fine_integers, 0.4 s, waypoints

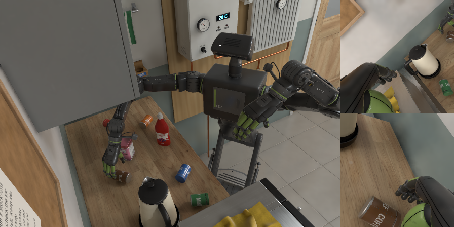R 576 -387 995, -7 -1 -100, 99 12 -7, 77, tips 15 1 124, 21 93 126, 4 93 125, -13 94 122, -27 92 108. L 471 201 1386, 4 -5 -100, -75 66 -7, 96, tips 15 12 123, 21 -106 124, 4 -106 125, -13 -107 122, -28 -104 102. Base. Camera 1148 335 2002, -65 -43 -62, -49 87 -9
57616,-38677,99487,-20540,-23175,815,7719,1484,65,12448,2090,9261,12580,389,9307,12527,-1259,9373,12158,-2729,9200,10816,47075,20137,138610,-12800,28459,-990,9600,1506,1199,12309,2110,-10566,12424,398,-10619,12530,-1254,-10690,12154,-2814,-10437,10222,0,0,0

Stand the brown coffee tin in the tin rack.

57577,-38675,97582,-20571,-23186,768,7720,1487,55,12448,2089,9319,12578,392,9323,12528,-1252,9370,12158,-2796,9439,10738,47032,20195,138594,-12806,28463,-990,9600,1501,1197,12309,2112,-10565,12424,398,-10618,12530,-1257,-10690,12154,-2817,-10435,10223,-6,4,3
